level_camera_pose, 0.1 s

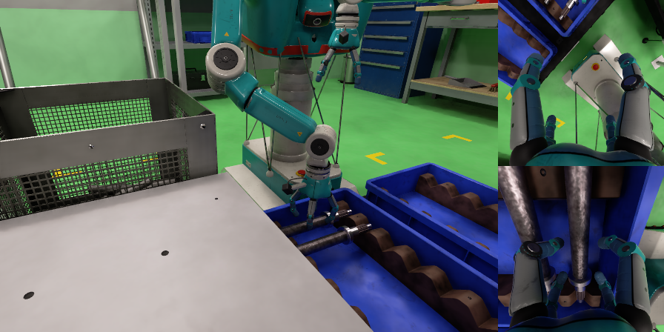R 173 461 627, 0 100 0, 32 0 95, 68, tips 0 -41 123, 41 0 123, 0 41 123, -41 0 123. L 262 134 855, 0 100 0, -90 0 -45, 126, tips 0 73 123, 73 0 123, 0 -73 123, -73 0 123. Camera 745, 0 45 89, 100 -1 0
R543615407500600500532500595068t500500500i500500500m500500500r500500500 L565534464500600500410500455126t500500500i500500500m500500500r500500500

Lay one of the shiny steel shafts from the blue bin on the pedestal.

R543619407500600500532500595069
